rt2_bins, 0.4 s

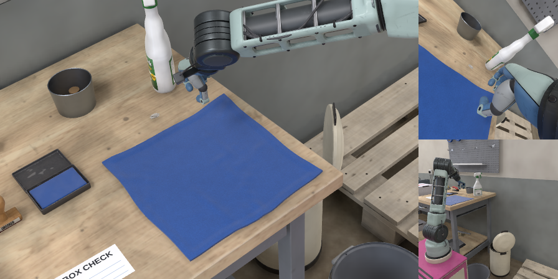R 822 239 1007, -3 -1 -100, 99 -13 -3, 17, tips 14 18 91, 14 59 91, 5 37 62, -9 33 55, -18 33 50. Camera -64 780 1852, 62 -39 -68, -61 -79 -10

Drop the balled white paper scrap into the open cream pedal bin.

0 186 146 90 129 127 119 212 128 129 127 127 128 128 128 128 129 128 129 128 129 128 128
